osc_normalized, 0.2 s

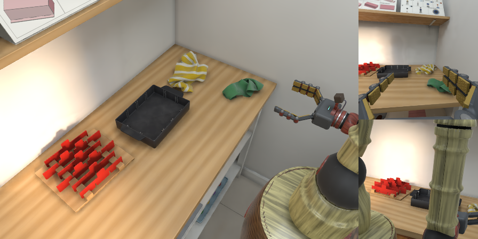R 282 -334 230, 100 -5 -7, -5 -100 8, 132. Camera 145 492 927, 39 -54 -74, -80 -60 1

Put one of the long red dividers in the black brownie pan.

[0.145, 0.136, -0.005, -0.018, 0.022, 0.043, -0.39]
